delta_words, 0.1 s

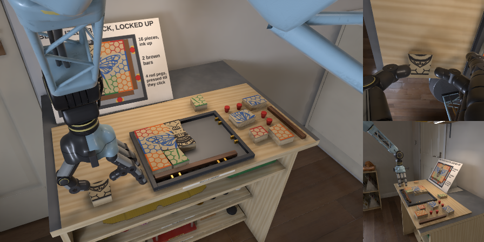R -190 535 440, 2 100 2, 91 -2 40, 46, tips 0 -37 161, 30 96 176, 0 32 161, -30 95 176. Camera 591, 1 62 79, 100 -1 0

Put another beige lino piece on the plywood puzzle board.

R right 19 up 13 away 50 tipaway 1 tipleft 4 open 6t500499500i500520488m500504502r500517491
